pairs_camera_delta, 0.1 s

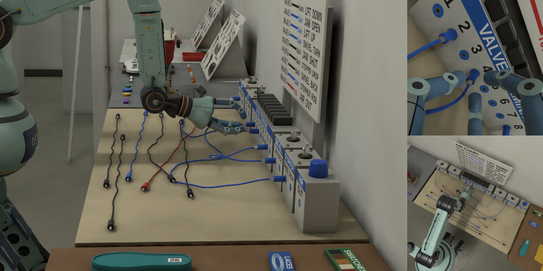R 100 -36 1905, 93 26 24, 30 -22 -93, 26, tips 0 -21 147, 18 10 146, -18 10 147. Base. Camera 1344, 2 -96 -28

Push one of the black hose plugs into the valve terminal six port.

position x=-13 y=-35 z=+1 rotation rx=-1.3 ry=-8.2 rz=-1.2 thumb thumb_x=+0 thumb_y=+1 thumb_z=+1 index index_x=+0 index_y=+0 index_z=+0 middle middle_x=+0 middle_y=+0 middle_z=+0
